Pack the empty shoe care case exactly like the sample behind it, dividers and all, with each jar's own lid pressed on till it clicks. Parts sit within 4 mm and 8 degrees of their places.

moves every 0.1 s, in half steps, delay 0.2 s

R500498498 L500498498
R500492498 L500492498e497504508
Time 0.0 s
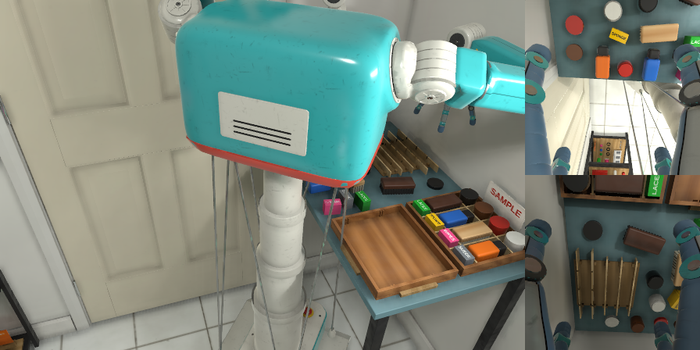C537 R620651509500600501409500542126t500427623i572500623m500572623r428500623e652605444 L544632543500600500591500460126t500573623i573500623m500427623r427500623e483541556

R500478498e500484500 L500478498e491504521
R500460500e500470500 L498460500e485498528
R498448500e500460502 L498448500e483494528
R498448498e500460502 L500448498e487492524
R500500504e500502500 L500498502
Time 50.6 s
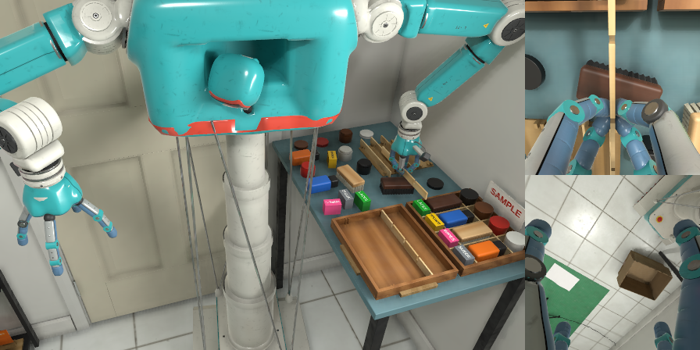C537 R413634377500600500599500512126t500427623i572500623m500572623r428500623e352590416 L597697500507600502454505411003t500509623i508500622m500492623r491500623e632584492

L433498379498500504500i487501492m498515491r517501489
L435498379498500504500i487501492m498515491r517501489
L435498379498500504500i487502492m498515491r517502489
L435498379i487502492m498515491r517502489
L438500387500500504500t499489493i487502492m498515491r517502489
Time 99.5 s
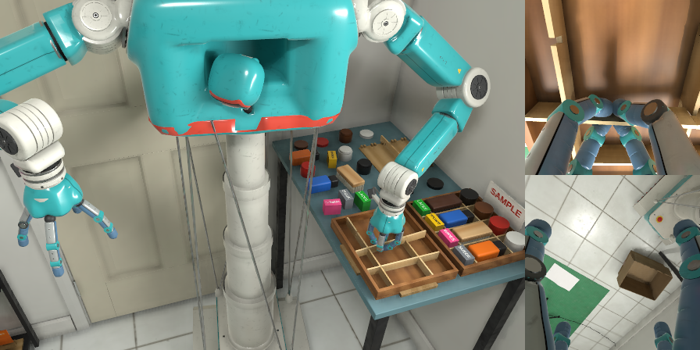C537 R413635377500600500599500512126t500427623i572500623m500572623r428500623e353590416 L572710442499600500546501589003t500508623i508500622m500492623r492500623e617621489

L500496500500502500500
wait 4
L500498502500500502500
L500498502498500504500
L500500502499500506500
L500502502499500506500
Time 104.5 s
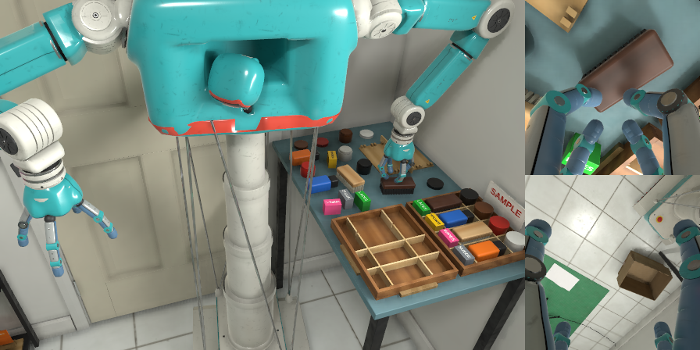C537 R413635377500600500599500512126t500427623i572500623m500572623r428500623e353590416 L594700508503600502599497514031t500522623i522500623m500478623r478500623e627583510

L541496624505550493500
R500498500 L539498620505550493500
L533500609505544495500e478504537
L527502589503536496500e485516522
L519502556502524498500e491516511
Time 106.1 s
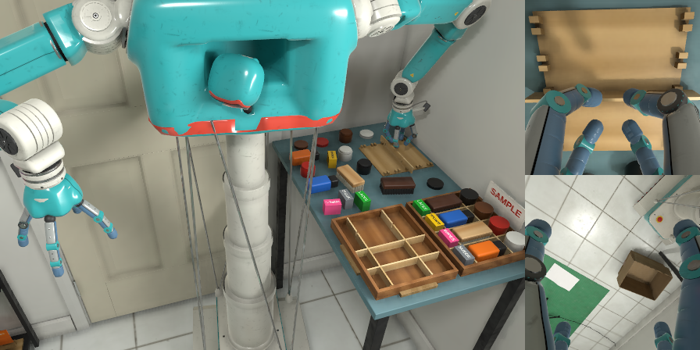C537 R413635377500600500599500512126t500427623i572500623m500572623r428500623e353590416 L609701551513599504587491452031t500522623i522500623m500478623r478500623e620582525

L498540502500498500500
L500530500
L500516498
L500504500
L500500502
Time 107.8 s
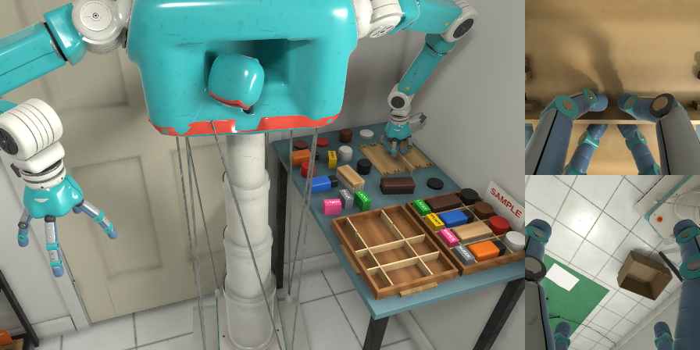C537 R413635377500600500599500512126t500427623i572500623m500572623r428500623e353590416 L609712552513599504588490454015t500514623i514500624m500486624r486500624e616591528

Lt500495500i493500499m500501499r501500499
Lt500497498i494500497m500506497r507500496
Lt500491494i485500490m500516490r516500489
Lt500486490i478500484m500524484r525500483
Lt500487492i480500486m500522486r523500486
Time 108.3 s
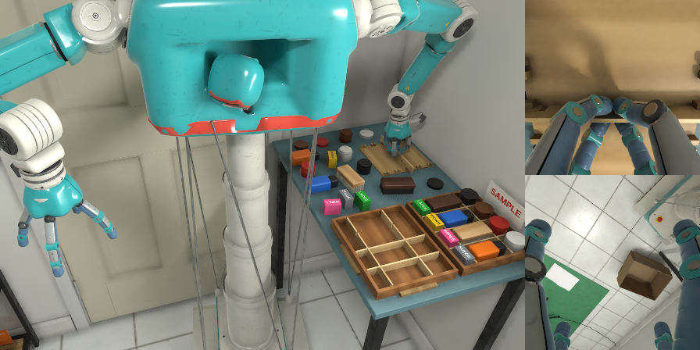C537 R413635377500600500599500512126t500427623i572500623m500572623r428500623e353590416 L609712552513599504588490454007t500509623i509500624m500489624r489500624e616591528

Lt500490494i483500489m500519488r520500488
Lt500489494i481500488m500521487r521500487
Lt500488492i479500485m500523485r523500484
Lt500487491i478500484m500524484r524500483
L504492500
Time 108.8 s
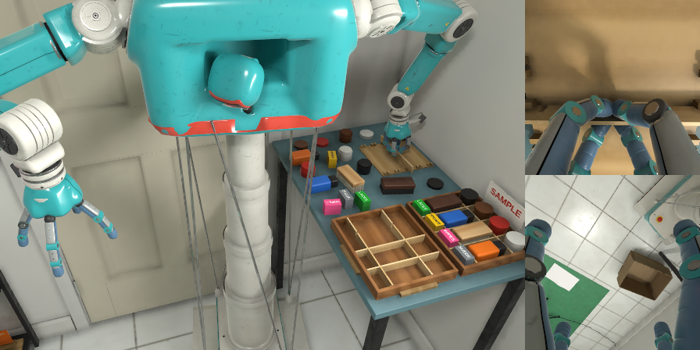C537 R413635377500600500599500512126t500427623i572500623m500572623r428500623e353590416 L609713552513599504588490454004t500508622i508500623m500491623r491500623e615591528

L504482500t500487492
L502460498
L501436494500496498500
L489432473498486500500t500492496i485499491m499517490r517499490
L479444444496474500500t500492495i485499490
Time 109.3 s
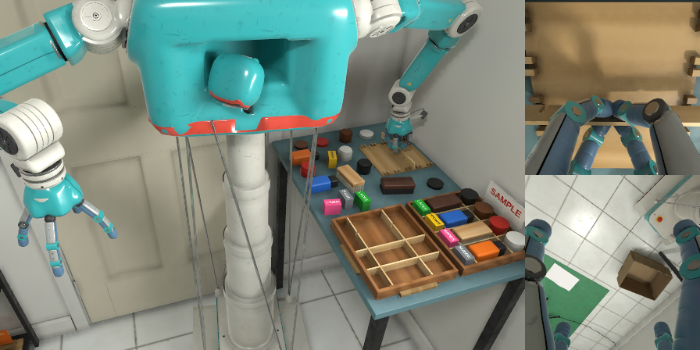C537 R413635377500600500599500512126t500427623i572500623m500572623r428500623e353590416 L609705551514599504589490455003t500508622i507500622m500491623r491500623e618585526

L469464413496460500500i485499490m499517489
L460484390496448500500i484499490m499517489r518499489
L455494377494442501500
L453498375494440501500
L453498375494438503500
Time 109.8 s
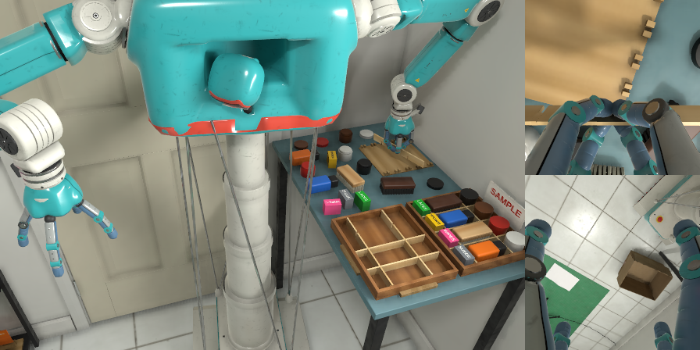C537 R413635377500600500599500512126t500427623i572500623m500572623r428500623e353590416 L600697527511599505599489493004t500508622i508500622m500491623r491500623e625578517

L455498375494438503500
L455498375493438505500
L455498377493440505500i484499491m499517490r517499490e503546471
L455498377495440505500
L455498375495438505500
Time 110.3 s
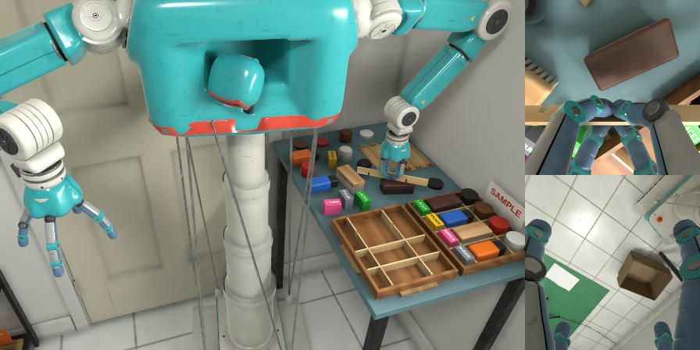C537 R413635377500600500599500512126t500427623i572500623m500572623r428500623e353590416 L587697494505600504587494548004t500508622i508500623m500491623r491500623e627587509

L455500381493442507500
L458504390493446507500i484499490m499517490r517499490
L469512413495456505500
L479524442496472502500
L488526471498486502500
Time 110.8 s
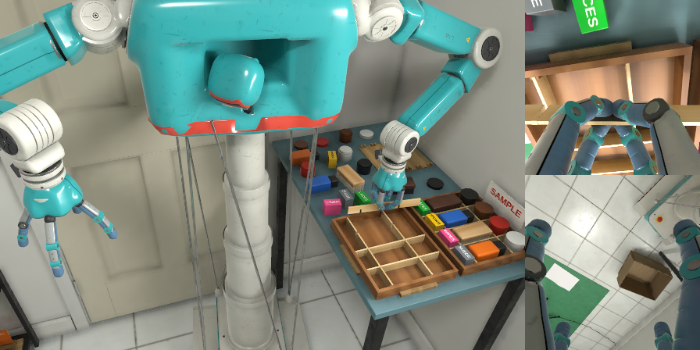C537 R413635377500600500599500512126t500427623i572500623m500572623r428500623e353590416 L576698465499600500555501583004t500508622i508500623m500491623r491500623e624602504

L497518490
L500508498
L500502502
hold
hold
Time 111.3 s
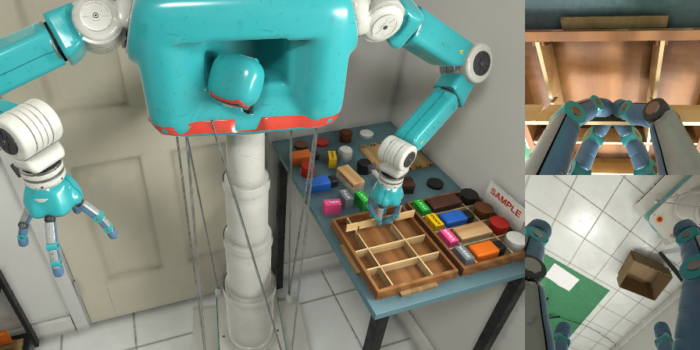C537 R413635377500600500599500512126t500427623i572500623m500572623r428500623e353590416 L574703459497600499547502588004t500508622i508500623m500491623r491500623e620611502

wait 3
L500498500
hold
hold
Li484499490m499517490r517499490
Li484499490m499517490r517499490
L500498500i484499490m499517490r517499490
L500502500i484499489m499517489r517499489
L498504498498498502500i484499490m499517489r517499490
L498506496498498504500i484499490m499517489r517499490
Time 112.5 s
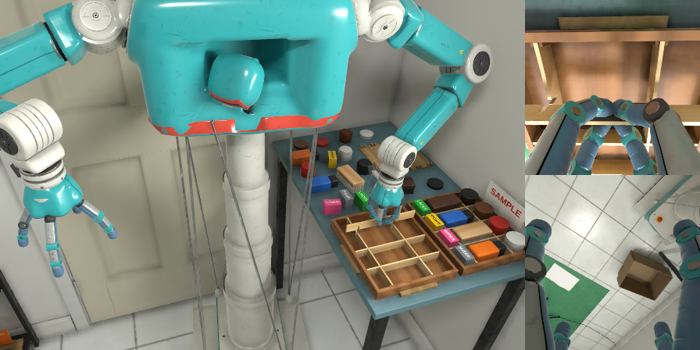C537 R413635377500600500599500512126t500427623i572500623m500572623r428500623e353590416 L574704459497600499547502588004t500508622i508500623m500491623r491500623e620611502

L500506498i484499490m499517489r517499490
L500504500i484499490m499517490r517499490
L500502502i484499490m499517490r517499490
L502502502i484499490m499517490r517499490
Li484499490m499517489r517499490
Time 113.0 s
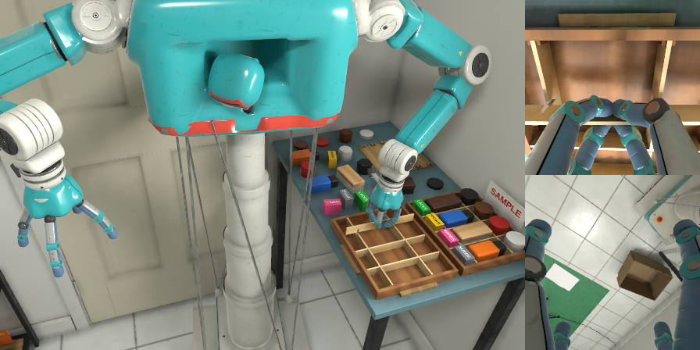C537 R413635377500600500599500512126t500427623i572500623m500572623r428500623e353590416 L574706459496600499547503588004t500508622i508500623m500491623r491500623e620612502

L502500502t500492496i484499490m499517489r517499490
L502500500i484499490m499517489r517499490
L500500500500500498500i484499490m499517489r517499490
L498500500i484499490m499517489r517499490
L496502500500500498500i484499490m499517489r517499490
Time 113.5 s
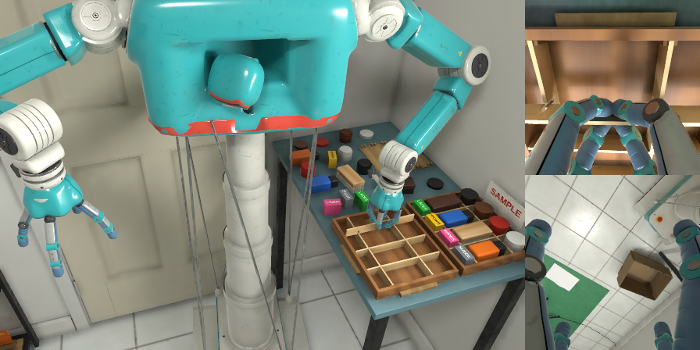C537 R413635377500600500599500512126t500427623i572500623m500572623r428500623e353590416 L574707459496600499547503588004t500508622i508500623m500491623r492500623e619612502

L498502502491500495500i484499490m499517489r517499490
L498504502483500492500i484499490m499517489r517499490
L498504504485500494500i484499490m499517489r517499490
L498504504489500495500i484499490m499517489r517499490
L500502502t500491495i484499490m499517489r517499490
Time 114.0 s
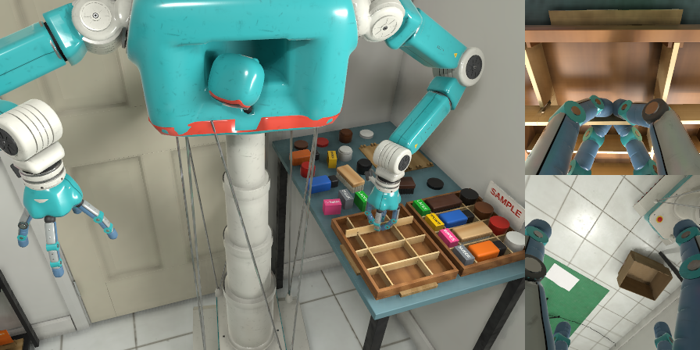C537 R413635377500600500599500512126t500427623i572500623m500572623r428500623e353590416 L574708459500600490547508588004t500508622i508500623m500491623r491500623e617614506

L500502504i484499490m499517489r517499490
L498500504i484499490m499517489r517499490
Li484499490m499517489r517499490
L498498502510500503500i484499490m499517489r517499489
L500498498517500506500i484499490m499517489r517499489
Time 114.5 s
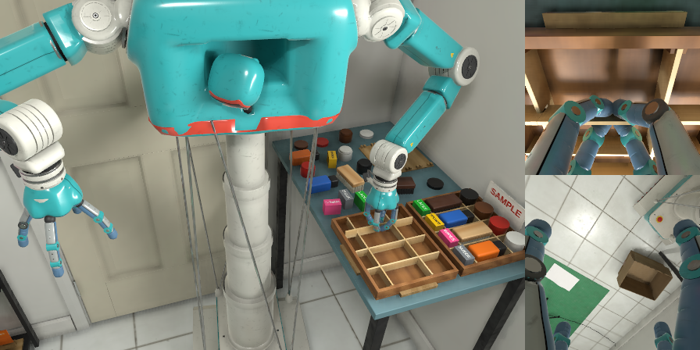C537 R413635377500600500599500512126t500427623i572500623m500572623r428500623e353590416 L573709460502599488547510588004t500508622i508500623m500491623r491500623e616615508

Li483499489m499518488r518499488
L502498500504500502500i484499490m499517489r517499490
Li484499490m499517489r517499490
Li484499490m499517489r517499490
Li484499490m499517489r517499489
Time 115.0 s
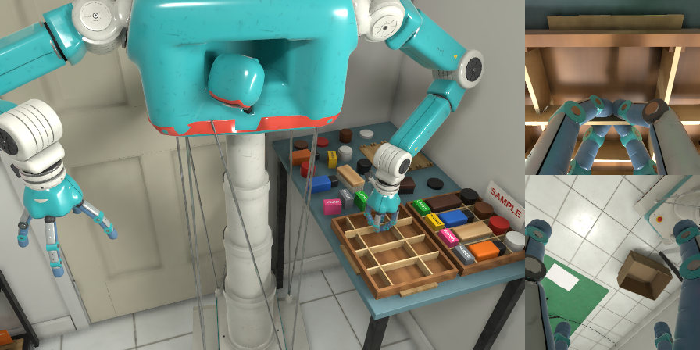C537 R413635377500600500599500512126t500427623i572500623m500572623r428500623e353590416 L574709460499600496547504588004t500508622i508500623m500491623r491500623e617615504

Li484499490m499517489r517499489
L500498500i484499490m499517489r517499489
L500502500502500500500i484499490m499517489r517499490
L500508500504500500500i484499490m499517489r517499490
L500510500i484499490m499517489r517499490
L498508500500500498500i484499490m499517489r517499490
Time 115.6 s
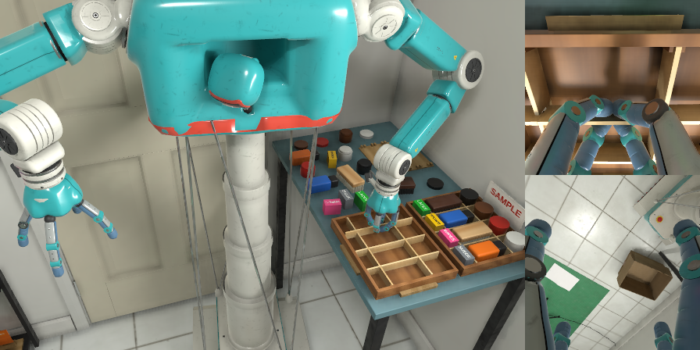C537 R413635377500600500599500512126t500427623i572500623m500572623r428500623e353590416 L574711459499600498547503588004t500508622i508500623m500491623r492500623e617616503

L498502500500500498500i484499490m499517489r517499489
Li483499489m499518488r518499488
Lt500489493i481499487m499520487r520499487
Lt500487492i479499485m499522485r522499485
Lt500490495i484499490m499517490r517499490
L500498502t500497499i495500498m500505498r505500498
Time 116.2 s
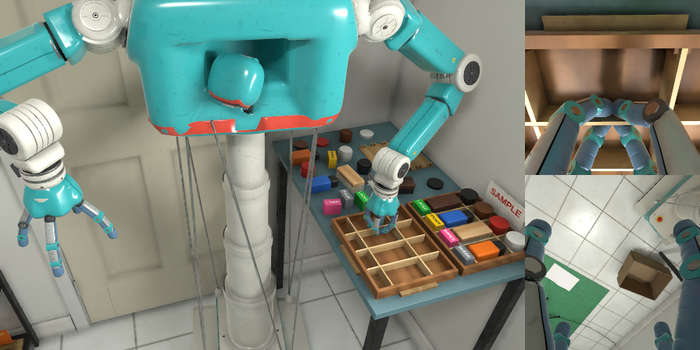C537 R413635377500600500599500512126t500427623i572500623m500572623r428500623e353590416 L573712459500600498547502588003t500508622i508500622m500492622r492500623e616617503

Lt500501500i501500500m500499500r499500500
Lt500503500i502500500m500498500r498500500
L500498502t500504499i504500499m500497499r497500499
L500496502t500505500i505500500m500496500r495500500
L500492500t500514500i515500500m500486500r485500499
L500478500t500515501i517500500m500483500r483500500
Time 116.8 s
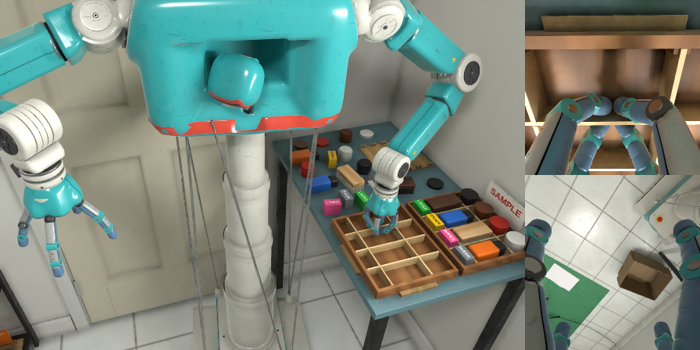C537 R413635377500600500599500512126t500427623i572500623m500572623r428500623e353590416 L573712459500600498547502588011t500512622i512500622m500488623r488500623e616617503

L500466502t500511500i513500500m500487500r487500500
L501466506500502500500t500505500m500493500r494500500
L502470518500508500500t500501500r498500500
L506468548500522500500
L510468579500538500500
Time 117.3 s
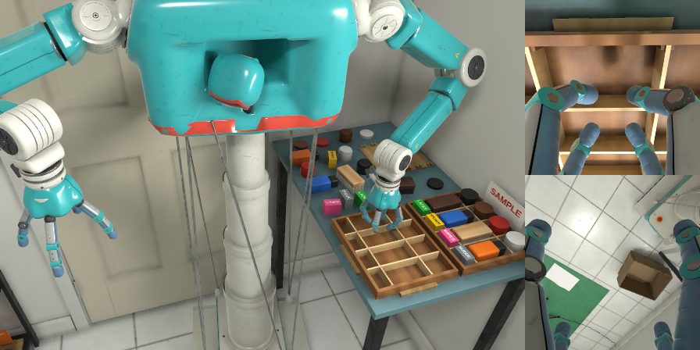C537 R413635377500600500599500512126t500427623i572500623m500572623r428500623e353590416 L574705461500600498549502587040t500526623i527500623m500473623r473500623e619612504

L513478609500552500500
L515490627500562500500i499500500
L517496637500564500500
L517496639500566500500
L517496639500566500500
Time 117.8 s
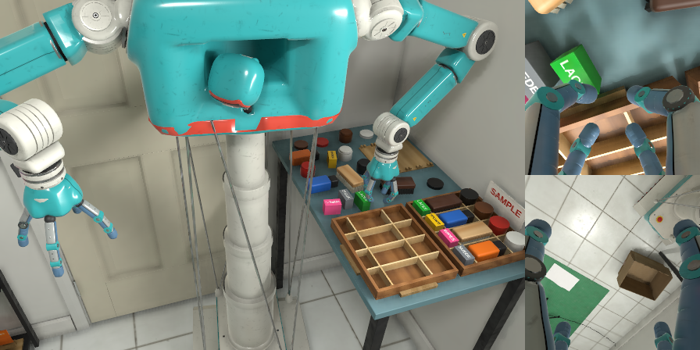C537 R413635377500600500599500512126t500427623i572500623m500572623r428500623e353590416 L578701490500600498584501555040t500526623i527500623m500473623r473500623e623595513

L519496637500564498500
L519496639500564498500
L517496639500566500500e484476536
L517496637500566500500e480484537
L517496637500566498500e476494537
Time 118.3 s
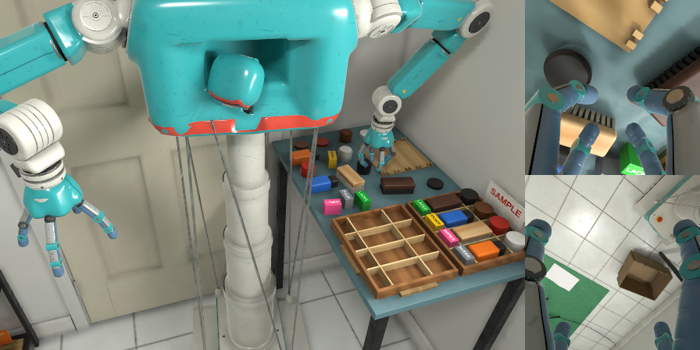C537 R413635377500600500599500512126t500427623i572500623m500572623r428500623e353590416 L583701527499600498600501497040t500526623i526500623m500473623r473500623e620585523

L517496637502564498500e476510531
L517496637502564500500e474514531
L519496637500566500500e466520536
L516496635500564500500
L514496619500556500500
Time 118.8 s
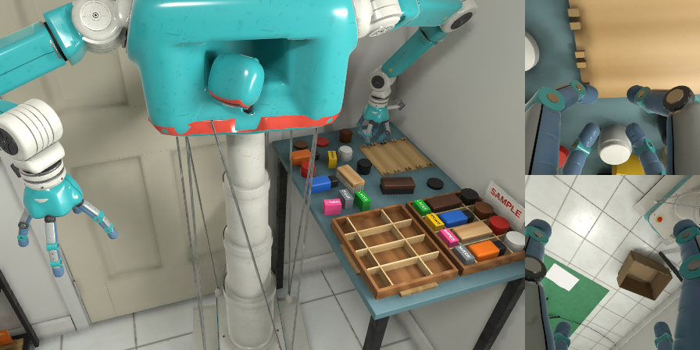C537 R413635377500600500599500512126t500427623i572500623m500572623r428500623e353590416 L588701565500600499580500440040t500526623i526500623m500473623r473500623e613587533

L512496599502546500500
L510496563502530500500
L506496532502516498500
L503498510
L500498502500502500500
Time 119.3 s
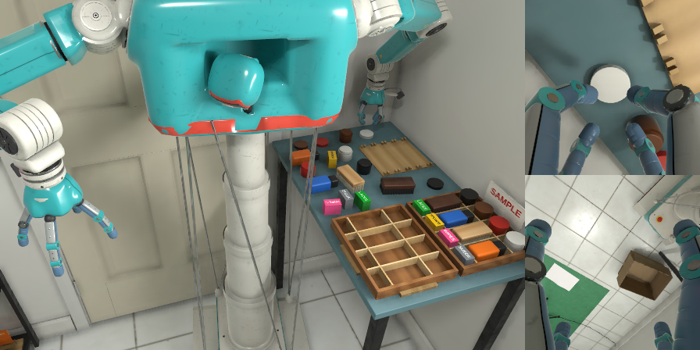C537 R413635377500600500599500512126t500427623i572500623m500572623r428500623e353590416 L592701586500600500553500415040t500526623i526500623m500473623r473500623e604593540

L500498500
hold
hold
L500518498t500506500i506500500m500494500r494500500
L502538498t500513500i513500500m500487500r487500500
L502550498
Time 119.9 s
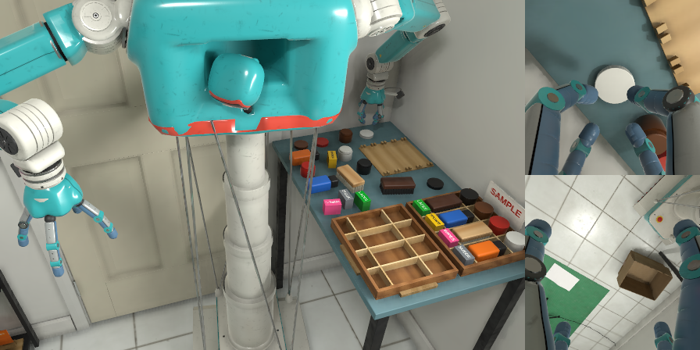C537 R413635377500600500599500512126t500427623i572500623m500572623r428500623e353590416 L592702587500600500552500415040t500527623i526500623m500473623r473500623e603595540

L502550500
L500540498
L500526500
L498514500502500500500
L500506502
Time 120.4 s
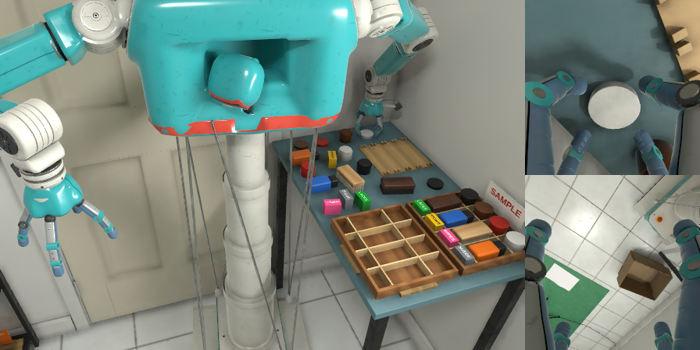C537 R413635377500600500599500512126t500427623i572500623m500572623r428500623e353590416 L592714586500600499552500415066t500539623i539500623m500460623r460500623e597606539

L500502500
hold
Li501500501
Lt500500501
Lt500497501i497500501m500504501r504500501
Lt500489500i488500500m500512500r512500500
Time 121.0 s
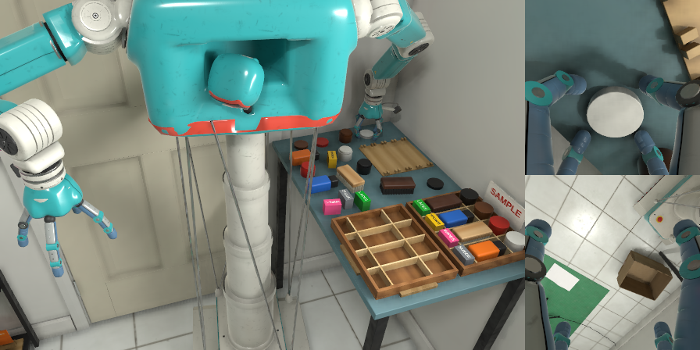C537 R413635377500600500599500512126t500427623i572500623m500572623r428500623e353590416 L592715586500600500552500415066t500539623i539500623m500460623r460500623e596607539

Lt500488500
Lt500487500i488500500m500513500r512500500
Lt500496499i495500499m500506499r505500499
Lt500491496i486500495m500514495r514500495
Lt500484493i477500490m500523490r522500490
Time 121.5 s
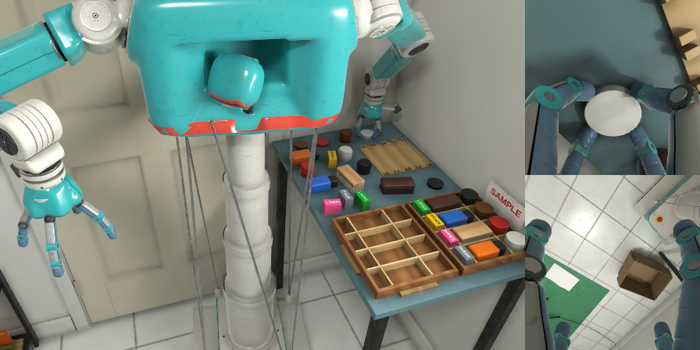C537 R413635377500600500599500512126t500427623i572500623m500572623r428500623e353590416 L592715586500600500552500415047t500530624i530500624m500470624r470500624e596606539

L500500500t500483493i476500489m500524489r524500489
L500488498r523500490
L500472498500498500500
L495444493500496500500i477500490
L488426481500492500500
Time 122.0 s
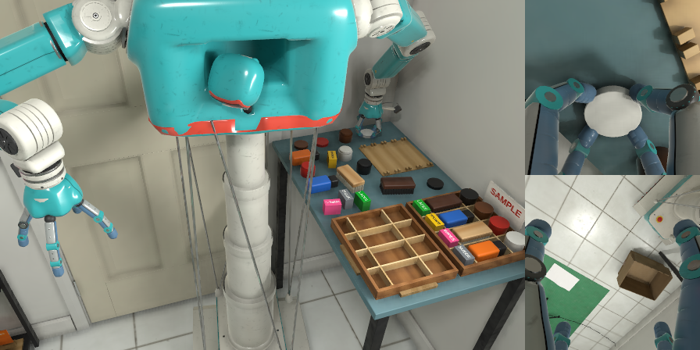C537 R413635377500600500599500512126t500427623i572500623m500572623r428500623e353590416 L592714586500600500553500415044t500529622i528500622m500472623r471500622e597606539

L468438452500482500500e547434488
L446460422498468500500e542456479
L427480400498458500500e535484472
L418492391500454500500e523502475
L423498395500456500500e512508484
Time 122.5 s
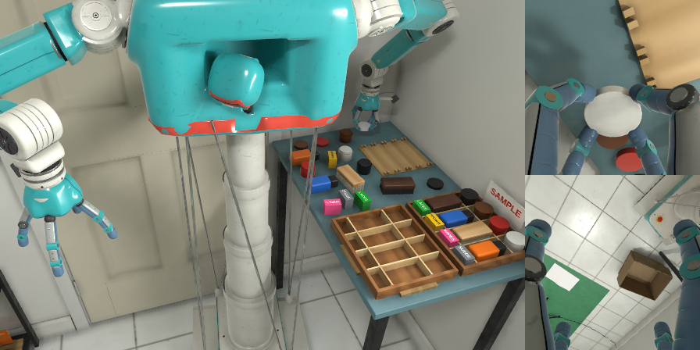C537 R413635377500600500599500512126t500427623i572500623m500572623r428500623e353590416 L581701571500600500570500429044t500529622i528500622m500472623r471500622e609590536

L435498409500460500500e503508494
L456498439498474500500e500510496
L476496471498486500500
L491498489
hold
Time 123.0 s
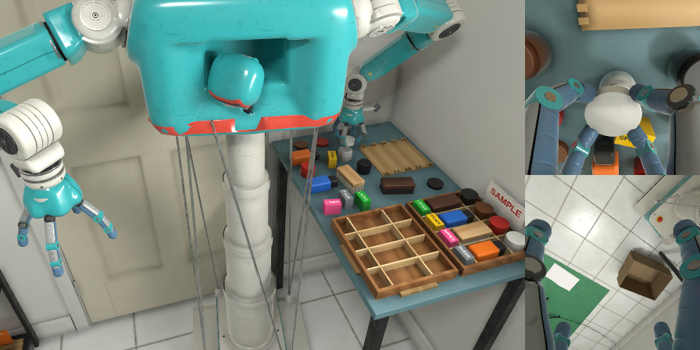C537 R413635377500600500599500512126t500427623i572500623m500572623r428500623e353590416 L566700552500600500588500452044t500529622i528500622m500472623r471500622e611593533

hold
hold
L500508500
L500520500
L500524498
L500522500
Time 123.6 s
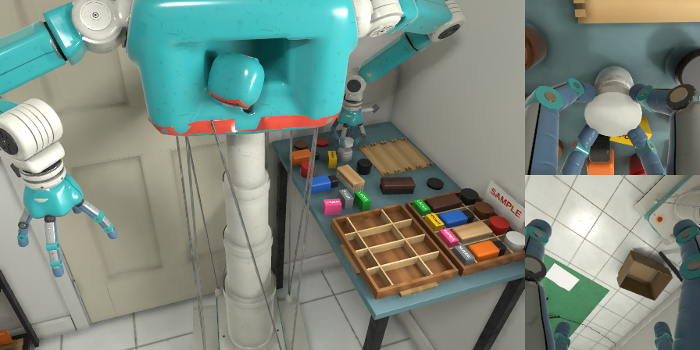C537 R413635377500600500599500512126t500427623i572500623m500572623r428500623e353590416 L565701551500600500588500453044t500529622i528500622m500472623r471500622e610593533

L500516500
L500512500
L500510500
L500510500
L500510500
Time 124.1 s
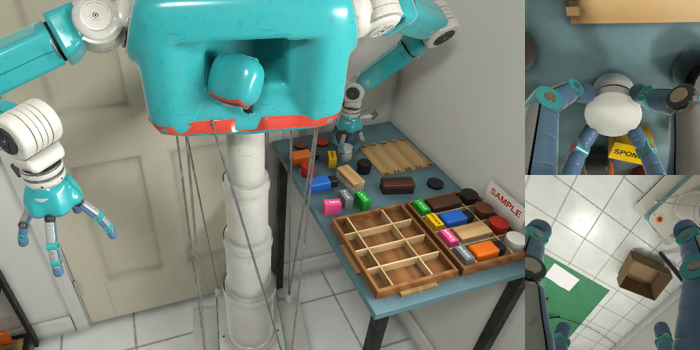C537 R413635377500600500599500512126t500427623i572500623m500572623r428500623e353590416 L565707551500600500588500453044t500529622i528500622m500472623r471500622e608598534

L500512500
L500512500
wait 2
L502514500
L502518500
L500520500
